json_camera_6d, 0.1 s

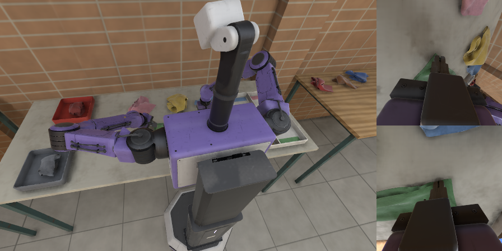R 101 -62 1174, -4 65 76, 98 -14 16, 2. L -220 -13 1111, 33 9 94, 44 -90 -6, 3. Base. Camera 1667, 3 -65 -76
{"right": {"position": [0.101, -0.062, 1.174], "rotation": [-0.209, -0.745, 0.634, 0.977, -0.135, 0.163], "gripper": 0.002}, "left": {"position": [-0.220, -0.013, 1.111], "rotation": [-0.838, -0.433, 0.333, 0.438, -0.897, -0.063], "gripper": 0.003}, "base": [0.000, 0.000, 0.000]}

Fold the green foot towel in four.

{"right": {"position": [0.103, -0.063, 1.177], "rotation": [-0.208, -0.745, 0.634, 0.978, -0.135, 0.162], "gripper": 0.016}, "left": {"position": [-0.223, -0.015, 1.113], "rotation": [-0.838, -0.432, 0.333, 0.438, -0.897, -0.060], "gripper": 0.004}, "base": [0.000, 0.000, 0.001]}
